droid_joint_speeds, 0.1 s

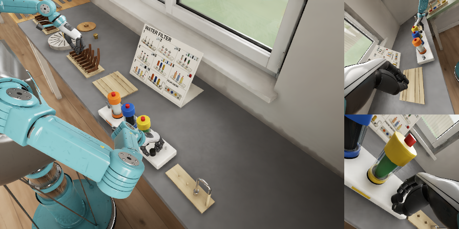R joints 58 62 -99 117 10 -59 88, 401 -289 60, -1 -7 -100, 100 -5 0, 31, tips 16 25 124, 24 71 126, 7 70 126. L joints 77 83 -82 115 101 -49 -29, 405 317 247, -1 0 -100, -58 82 1, 0, tips 15 -43 123, 24 -50 125, 6 -51 124. Torso joints 380. Base. Camera 70 -820 948, 44 53 -73, 77 -64 0

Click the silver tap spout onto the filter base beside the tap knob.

[0.00, 0.00, 0.00, 0.00, 0.00, 0.00, 0.00, 0.58, -0.011, 0.001, 0.000, 0.008, -0.016, -0.002, 0.000, -0.013, -0.003, 0.00, 0.00, 0.00, 0.00, 0.00, 0.00, 0.00, 1.00, 0.000, 0.000, 0.000, 0.000, 0.000, 0.000, 0.000, 0.000, 0.000, 0.000, 0.000, 0.000, 0.00]
